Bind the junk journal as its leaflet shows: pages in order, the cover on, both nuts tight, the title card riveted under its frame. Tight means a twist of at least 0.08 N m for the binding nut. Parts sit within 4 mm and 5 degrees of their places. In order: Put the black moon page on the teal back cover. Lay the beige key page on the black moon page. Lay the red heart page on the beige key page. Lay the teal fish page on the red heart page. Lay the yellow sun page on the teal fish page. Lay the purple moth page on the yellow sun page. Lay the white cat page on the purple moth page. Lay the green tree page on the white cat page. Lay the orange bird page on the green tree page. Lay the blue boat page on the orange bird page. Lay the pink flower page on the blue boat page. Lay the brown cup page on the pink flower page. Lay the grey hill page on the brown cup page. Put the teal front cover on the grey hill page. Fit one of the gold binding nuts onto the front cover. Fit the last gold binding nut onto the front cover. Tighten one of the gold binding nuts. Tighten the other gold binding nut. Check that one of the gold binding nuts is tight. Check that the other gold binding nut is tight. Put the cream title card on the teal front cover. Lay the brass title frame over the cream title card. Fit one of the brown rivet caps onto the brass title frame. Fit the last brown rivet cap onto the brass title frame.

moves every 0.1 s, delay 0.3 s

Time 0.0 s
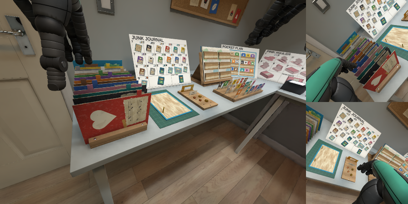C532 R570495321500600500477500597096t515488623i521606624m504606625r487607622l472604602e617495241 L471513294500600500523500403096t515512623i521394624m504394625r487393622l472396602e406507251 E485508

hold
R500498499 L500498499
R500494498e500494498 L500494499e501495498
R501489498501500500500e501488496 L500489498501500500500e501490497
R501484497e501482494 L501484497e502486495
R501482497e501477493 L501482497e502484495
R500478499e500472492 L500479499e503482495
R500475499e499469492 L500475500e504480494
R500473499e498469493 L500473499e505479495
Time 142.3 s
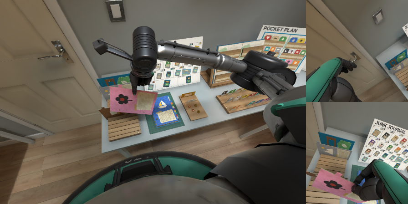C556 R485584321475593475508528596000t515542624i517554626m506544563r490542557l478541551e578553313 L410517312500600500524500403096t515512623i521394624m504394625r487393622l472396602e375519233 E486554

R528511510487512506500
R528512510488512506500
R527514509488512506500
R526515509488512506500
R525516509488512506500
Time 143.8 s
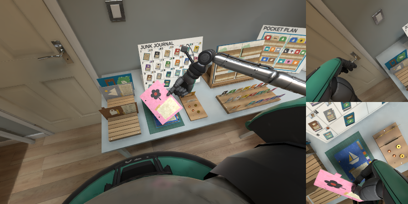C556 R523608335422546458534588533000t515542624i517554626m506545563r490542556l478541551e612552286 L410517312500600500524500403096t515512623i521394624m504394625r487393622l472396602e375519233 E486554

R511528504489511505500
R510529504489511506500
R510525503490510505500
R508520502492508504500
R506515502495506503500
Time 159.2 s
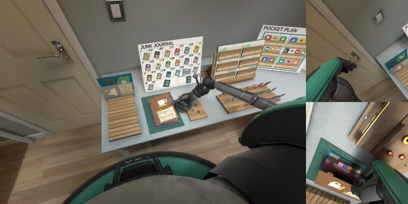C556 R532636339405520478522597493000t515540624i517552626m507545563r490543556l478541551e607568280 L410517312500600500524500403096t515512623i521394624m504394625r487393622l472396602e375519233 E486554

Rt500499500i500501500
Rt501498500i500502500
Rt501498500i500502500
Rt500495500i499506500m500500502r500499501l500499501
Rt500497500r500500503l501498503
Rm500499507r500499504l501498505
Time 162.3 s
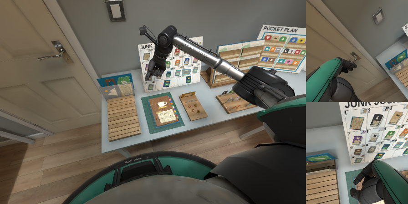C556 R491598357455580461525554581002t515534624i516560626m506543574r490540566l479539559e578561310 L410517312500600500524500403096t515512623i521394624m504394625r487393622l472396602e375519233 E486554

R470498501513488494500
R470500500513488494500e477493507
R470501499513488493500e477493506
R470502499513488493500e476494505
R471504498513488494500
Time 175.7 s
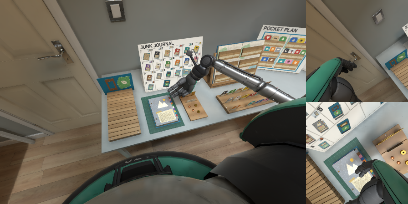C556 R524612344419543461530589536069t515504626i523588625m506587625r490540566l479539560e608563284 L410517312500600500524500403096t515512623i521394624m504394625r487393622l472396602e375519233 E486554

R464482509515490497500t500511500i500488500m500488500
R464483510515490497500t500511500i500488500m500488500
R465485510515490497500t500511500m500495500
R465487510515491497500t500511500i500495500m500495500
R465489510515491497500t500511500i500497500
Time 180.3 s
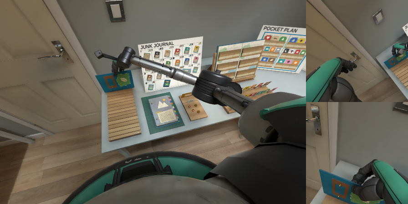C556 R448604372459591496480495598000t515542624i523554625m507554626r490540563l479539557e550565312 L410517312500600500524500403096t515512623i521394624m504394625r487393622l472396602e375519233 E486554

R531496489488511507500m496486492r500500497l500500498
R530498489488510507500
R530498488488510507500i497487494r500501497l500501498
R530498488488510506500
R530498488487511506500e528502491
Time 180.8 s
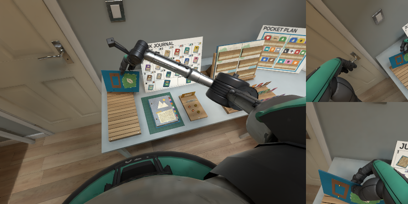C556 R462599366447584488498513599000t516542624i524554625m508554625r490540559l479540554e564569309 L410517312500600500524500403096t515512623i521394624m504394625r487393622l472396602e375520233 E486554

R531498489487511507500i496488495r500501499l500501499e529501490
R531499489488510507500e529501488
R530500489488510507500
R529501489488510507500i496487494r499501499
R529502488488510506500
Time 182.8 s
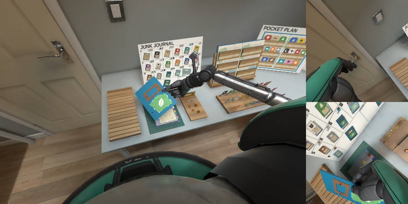C556 R518612345407536494531586540000t515542624i523554625m508554625r490542556l478542551e613562276 L410517312500600500524500403096t515512623i521394624m504394625r487393622l472396602e375519233 E486554

R521519492489510506500
R520519492490510506500
R517517494491508505500
R514514495492506504500
R510509496494505503500
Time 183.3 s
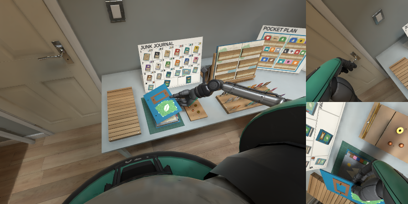C555 R529622341403524506525596516000t515542624i523554625m508554625r490542556l478542551e618557271 L410517312500600500524500403096t515512623i521394624m504394625r487393622l472396602e375520233 E486554

R507506496497504502500
R503503498498502501500
R501501499
hold
hold
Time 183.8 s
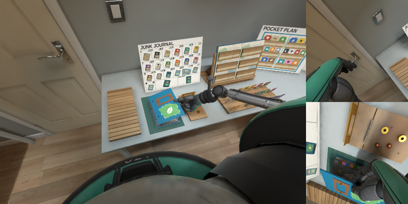C555 R535628339403520514520598503000t515542624i523554625m508554625r490542556l478542551e619556268 L410517312500600500524500403096t515512623i521394624m504394625r487393622l472396602e375520233 E486554

R499503500502500501500
R499506500504501501500
R498507499504502501500
R498507499503502501500
R498507499502501501500
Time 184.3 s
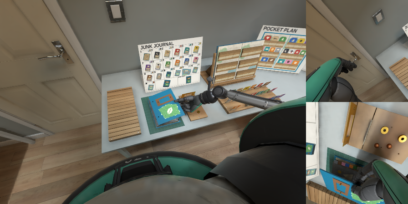C555 R535630339403518515519598505000t515542624i523554625m508554625r490542556l478542551e619557267 L410517312500600500524500403096t515512623i521394624m504394625r487393622l472396602e375520233 E486554

R499507500
R498506499
R498504499
R498503499
R498503500
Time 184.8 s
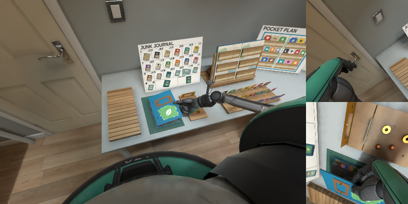C555 R534633339403517517518598508000t515542624i523554625m508554625r490542556l478542551e618560266 L410517312500600500524500403096t515512623i521394624m504394625r487393622l472396602e375520233 E486554

R499503500
R501503500
R501502500
hold
Rt504527487i498488495m497485492r500501500
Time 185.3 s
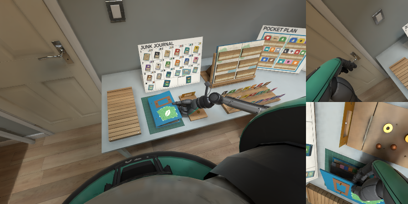C555 R533635339403517517518598508000t515542624i523554625m508554625r490542556l478542551e617561266 L410517312500600500524500403096t515512623i521394624m504394625r487393622l472396602e375520233 E486554

hold
Rt503521491i499491496m497488494
Rt500507498i499497499m498495498
Rt499500500i499501500m499501500r500499500
Rt499499500i499501500
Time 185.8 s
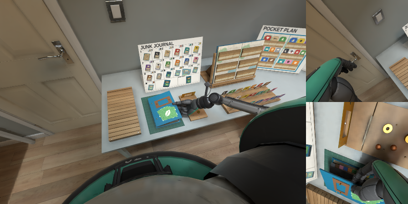C555 R533636339403517517518598508000t516541624i524554625m509553625r490543556l478542551e617562266 L410517312500600500524500403096t515512623i521394624m504394625r487393622l472396602e375520233 E486554

Rt499499500i499502500m500502500
Rt500499500i500502500m500502500
Rt500494499i500506500m500506499r500500501l500499501
Rt500493499i500506500m499506499r500499504l500499504
Ri500505500m499504500l500499503
Ri501502500m498501500r500499506l501498503
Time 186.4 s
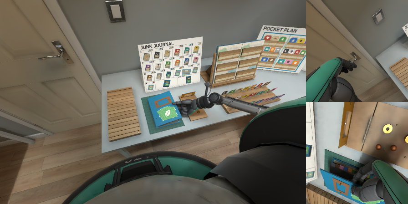C555 R533636339403517517518598508004t515538625i523557625m509557626r490542556l478541551e617562266 L410517312500600500524500403096t515512623i521394624m504394625r487393622l472396602e375520233 E486554

Rl501498503
R504499499m499499500r500500504l501499503
R509498498r500500502
R515496498r500500502l500500502
R517493497501499500500
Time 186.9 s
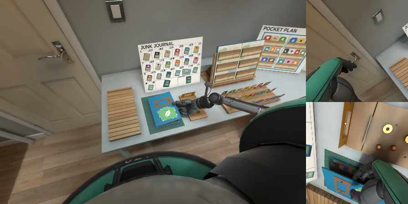C555 R534635338403517517518598508016t515532624i524563625m506562625r490540564l479538557e617561266 L410517312500600500524500403096t515512623i521394624m504394625r487393622l472396602e375520233 E486554

R513484498503496497500i500498500
R508475499505493494500
R503470501507491493500i500499500
R501470502507490493500
R500474502506492494500
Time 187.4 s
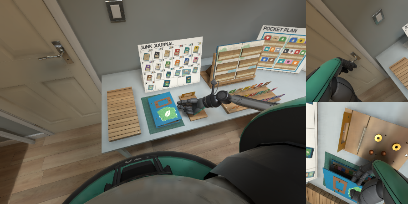C555 R541629337403521513522597513015t515532624i524562625m506562625r490540566l478538559e621550267 L410517312500600500524500403096t515512623i521394624m504394625r487393622l472396602e375520233 E486554

R499481500505494496500
R499490499
R500496500501499499500
hold
hold
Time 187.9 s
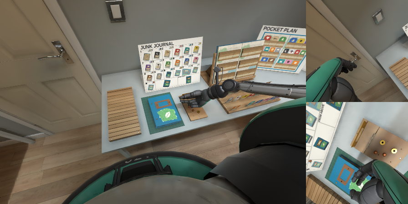C555 R541618337404529503529592525015t515532624i524562625m506562625r490540566l478538559e623537270 L410517312500600500524500403096t515512623i521394624m504394625r487393622l472396602e375520233 E486554

hold
Rt500496502i500507502m500497498
Rt499482503i498521503m499486485
Rt500468501i496533501m499482468
Rt500464497i493534496m499489460
Rt500474496i494522495m501498470
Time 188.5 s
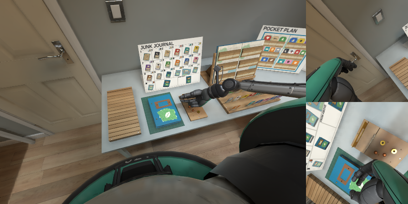C555 R541617337404530503529592526019t515529625i524567627m506559623r490540566l478538559e623536271 L410517312500600500524500403096t515512623i521394624m504394625r487393622l472396602e375520233 E486554

Ri495509497m501500484
Rt500495499m501500493
Ri499502499
R500500500500499500500t500502501i500497501m500500499
R502499500502497498500t500508501i500491501
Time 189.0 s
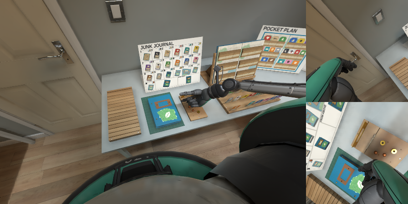C555 R541618337404529503529592526071t515488623i516604624m506544576r490540566l478538559e623536271 L410517312500600500524500403096t515512623i521394624m504394625r487393622l472396602e375520233 E486554

R505499500505494496500t500513501i500486501
R508499500507490493500t500512500i500487496
R509499500509487491500t500510497i500488489
R509500500510486491500t500510490i501488483
R509503499510486491500t501512483i501490487
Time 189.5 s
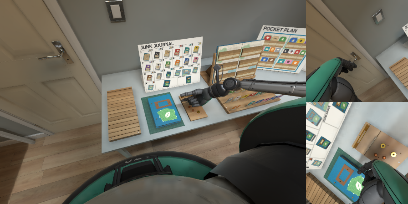C555 R543618337406533498531590532054t515499624i515592625m506544574r490540566l478538559e623535271 L410517312500600500524500403096t515512623i521394624m504394625r487393622l472396602e375520233 E486554

R509505499510487491500t501509486i501490494
R509507499510487491500t501510492i501492499
R510509499510487490500t501510498
R510509499510487490500t500502499l501501500
R509509499509486491500t500504499i501493498m500500498r500500498l501501499
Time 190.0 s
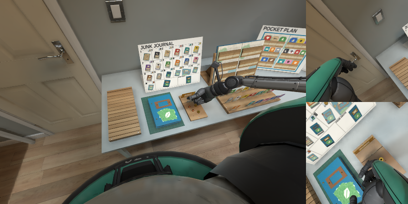C555 R549620336417552482534574558025t516517607i517571608m506544574r490540566l478538559e623531272 L410517312500600500524500403096t515512623i521394624m504394625r487393622l472396602e375520233 E486554

R509509499509486491500t500501500i500499500m500499500r500500501l500501500
R509509499510487491500t501502500m500500501r500500501l500500501
R509509498510487490500t500501500m500500501r500500501
R509508498510486490500
R509508498510486491500t500501500
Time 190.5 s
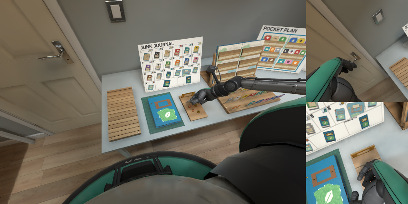C555 R554626336433570474528556578016t517524606i517567607m506543574r490540566l479539559e623532272 L410517312500600500524500403096t515512623i521394624m504394625r487393622l472396602e375520233 E486554

R509508498510487491500
R508508498510487491500
R508506499510487491500
R508504499510487491500
R508504498510486491500
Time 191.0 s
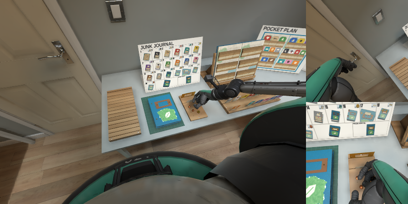C555 R560631335452584473516538591016t517525606i517568608m506543574r490540566l479539560e623531272 L410517312500600500524500403096t515512623i521394624m504394625r487393622l472396602e375520233 E486554

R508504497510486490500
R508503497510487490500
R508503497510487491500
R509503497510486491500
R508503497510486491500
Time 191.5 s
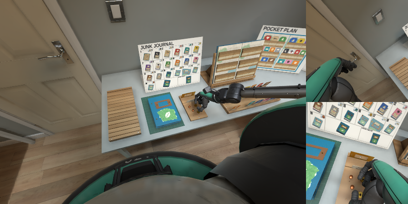C555 R565634334476595482494518598016t517525606i517568608m506543574r490540566l479539560e622527273 L410517312500600500524500403096t515512623i521394624m504394625r487393622l472396602e375520233 E486554

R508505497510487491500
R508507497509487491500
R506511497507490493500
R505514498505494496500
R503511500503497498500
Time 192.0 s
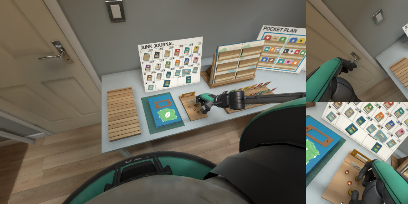C555 R570636333496600496471503596016t517525606i517568608m506543574r490540566l479539560e623526272 L410517312500600500524500403096t515512623i521394624m504394625r487393622l472396602e375520233 E486554

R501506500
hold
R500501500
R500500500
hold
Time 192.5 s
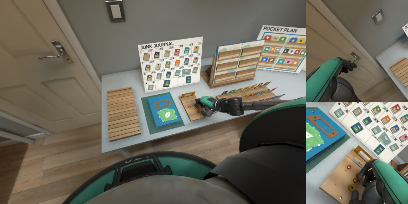C555 R572641333500600500465499594016t517525606i517568608m506543574r490540566l479539560e623531271 L410517312500600500524500403096t515512623i521394624m504394625r487393622l472396602e375520233 E486554

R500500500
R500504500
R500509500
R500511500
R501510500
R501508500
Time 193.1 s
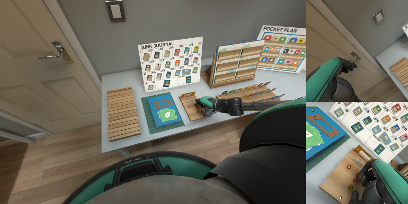C555 R572642333500600500466500594016t517525606i517568608m506543574r490540566l479539560e623532271 L410517312500600500524500403096t515512623i521394624m504394625r487393622l472396602e375520233 E486554

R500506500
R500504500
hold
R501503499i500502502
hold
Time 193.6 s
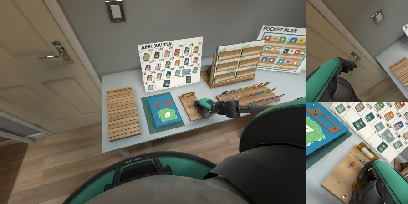C555 R572647333500600501466499594015t517525606i517568607m506543574r490540566l479539560e623537270 L410517312500600500524500403096t515512623i521394624m504394625r487393622l472396602e375520233 E486554

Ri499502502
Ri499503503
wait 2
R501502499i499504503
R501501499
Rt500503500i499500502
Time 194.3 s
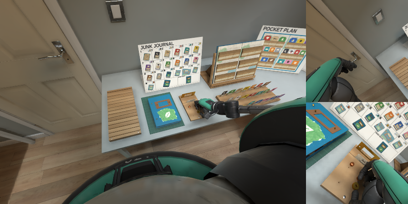C555 R572647333500600501466499594015t517525606i517567607m506543574r490540566l479539560e623537270 L410517312500600500524500403096t515512623i521394624m504394625r487393622l472396602e375520234 E486554

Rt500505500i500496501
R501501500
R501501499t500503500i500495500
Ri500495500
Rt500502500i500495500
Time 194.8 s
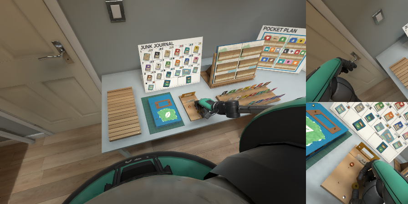C555 R572646333500600501466499594010t517529606i517565608m506543574r490540566l479539560e623537270 L410517312500600500524500403096t515512623i521394624m504394625r487393622l472396602e375520233 E486554

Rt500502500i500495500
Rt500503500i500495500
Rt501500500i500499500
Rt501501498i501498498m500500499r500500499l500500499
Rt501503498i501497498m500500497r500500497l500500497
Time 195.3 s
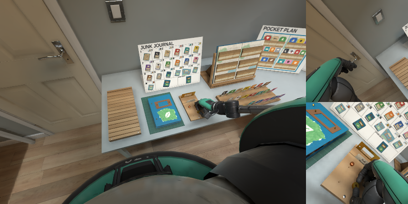C555 R572647333500600501466499594004t517532607i518559608m506543574r490540566l479539560e623537270 L410517312500600500524500403096t515512623i521394624m504394625r487393622l472396602e375520233 E486554

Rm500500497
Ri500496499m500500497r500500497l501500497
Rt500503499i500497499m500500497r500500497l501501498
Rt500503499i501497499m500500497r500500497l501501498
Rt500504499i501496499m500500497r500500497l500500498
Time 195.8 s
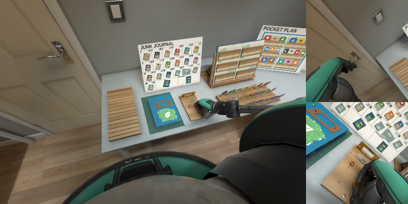C555 R572647333500600500466500594000t518535605i519556606m506543571r490540563l479539557e623537270 L410517312500600500524500403096t515512623i521394624m504394625r487393622l472396602e375520233 E486554

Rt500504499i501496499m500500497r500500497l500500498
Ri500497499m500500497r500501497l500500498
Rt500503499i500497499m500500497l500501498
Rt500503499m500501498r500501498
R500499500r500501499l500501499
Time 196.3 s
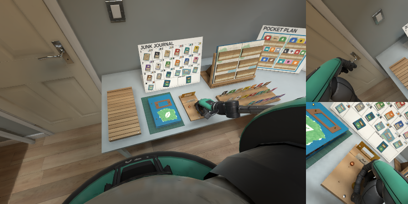C555 R572647333500600500466500594000t518539604i520552605m506543566r490540559l479540553e623537270 L410517312500600500524500403096t515512623i521394624m504394625r487393622l472396602e375520233 E486554

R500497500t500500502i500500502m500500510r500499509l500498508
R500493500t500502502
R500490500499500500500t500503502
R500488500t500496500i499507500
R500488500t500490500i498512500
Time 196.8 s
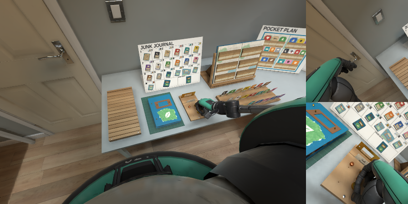C555 R572646333500600500466500594000t518539605i519552607m506543570r490540562l478539556e623536270 L410517312500600500524500403096t515512623i521394624m504394625r487393622l472396602e375520233 E486554

R500490500t499486500i498515500
R500493500
R501495499
hold
R500500500
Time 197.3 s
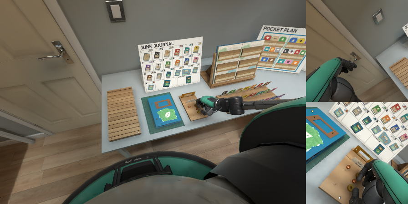C555 R572640333500600500466500594011t517529607i517566608m506544574r490540566l478539560e623530271 L410517312500600500524500403096t515512623i521394624m504394625r487393622l472396602e375520233 E486554

hold
hold
R500500499500518500500
R500500499500536500500
R499499499500544500500
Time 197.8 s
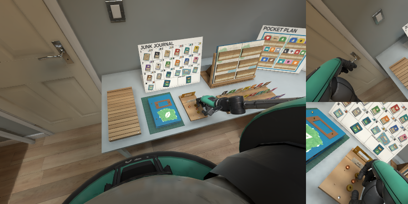C555 R572640333500600500466500594016t517526607i517569608m506544574r490540566l478539560e623529271 L410517312500600500524500403096t515512623i521394624m504394625r487393622l472396602e375520233 E486554

R500499499500544499500
R500499499500544499500
R499500499500544499500
R499500499500544499500
R499501498500541499500
